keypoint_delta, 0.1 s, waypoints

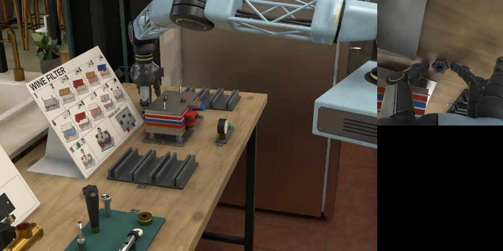R -162 658 1704, 0 100 0, 2 0 100, 50, tips 0 -38 176, 30 125 157, 0 35 178, -30 125 157. Camera 684, -1 39 92, 100 2 0

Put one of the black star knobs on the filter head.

R500500500500500512500500488t500506500i500500500m500493500r500500499
